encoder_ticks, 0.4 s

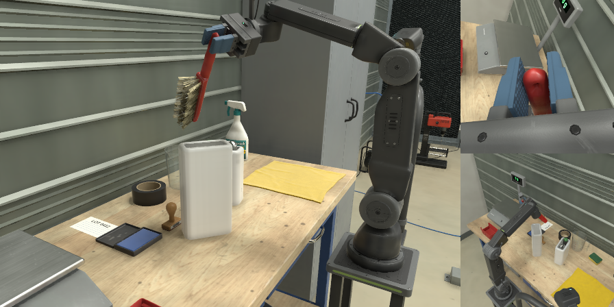R joints 0 -5 77 74 74 75, 375 156 521, 34 93 -16, 79 -18 59, 22. Camera -98 863 520, 49 -82 -29, -86 -52 1
2048,1996,2922,2894,2893,2904,22

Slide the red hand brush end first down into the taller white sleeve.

2123,1989,2933,2984,2812,3085,0
